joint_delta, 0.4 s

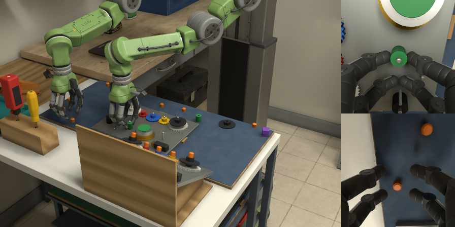R joints 1 61 -8 29 150 98 -38, 682 -214 47, 0 0 -100, -99 -11 0, 30, tips 19 -23 147, 18 23 146, -18 23 146, -18 -23 147. L joints -23 42 3 48 143 113 -8, 603 -18 40, 0 0 -100, 99 12 0, 17, tips 18 17 146, 18 -16 146, -18 -6 146, -18 9 146. Torso joints 810. Base. Camera 1470 883 793, -67 -54 -50, -63 78 -1

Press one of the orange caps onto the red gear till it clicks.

R500499500501500501500499i500500500m500500500r500500500 L501499500501501499500522t500512500i500488500m500480500r500517500 B500500500
